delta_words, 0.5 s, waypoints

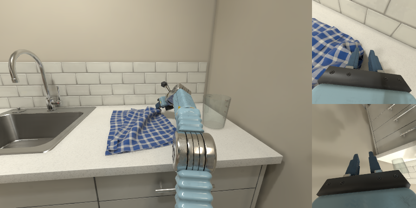R 321 213 73, 32 76 56, -87 0 50, 30. L 25 246 767, -39 52 76, 89 0 45, 30. Camera 1203, 0 29 96, 100 0 0

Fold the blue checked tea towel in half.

R right 0 L right 22 up 49 near 64 tipnear 8 cw 4 tipright 7
